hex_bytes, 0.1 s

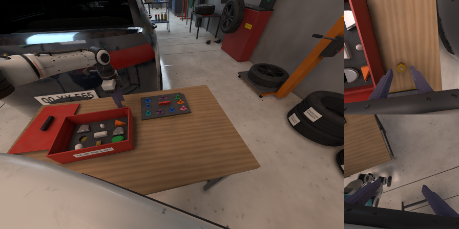R 442 186 65, 0 100 0, 96 0 -29, 128. L -289 460 482, 0 100 0, -18 0 98, 55. Base. Head 17 49. Camera 519, 0 76 65, 100 0 0

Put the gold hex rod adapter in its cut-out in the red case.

8008008008008008000008007FF8747FC81B7E4921800800800800800
